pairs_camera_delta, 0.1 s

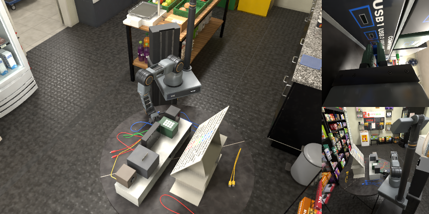R -5 145 1931, 46 67 -58, 4 -67 -74, 12. Base. Camera 1535, 1 -70 -72

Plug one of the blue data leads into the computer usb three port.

position x=+4 y=+2 z=-2 rotation rx=-0.1 ry=-0.2 rz=-0.2 grip=-12
